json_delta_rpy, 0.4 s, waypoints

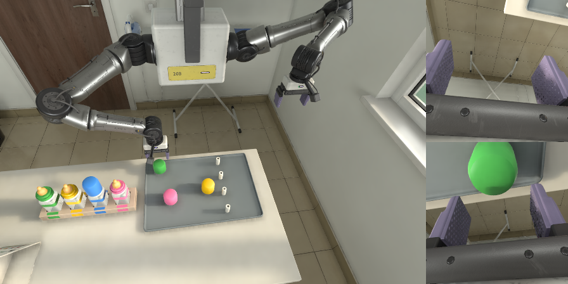R 332 -179 80, 0 0 -100, 0 -100 0, 72. L 355 347 370, 0 0 -100, 0 -100 0, 94. Base. Camera 1008 -81 940, -64 14 -76, 15 99 5

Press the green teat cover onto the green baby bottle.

{"right": {"position": {"x": 2.9, "y": -0.3, "z": -3.8}, "rotation": {"roll": -0.2, "pitch": 0.0, "yaw": 0.2}}, "left": {"position": {"x": -0.1, "y": -0.4, "z": -0.2}, "rotation": {"roll": -0.1, "pitch": 0.0, "yaw": 0.0}}}
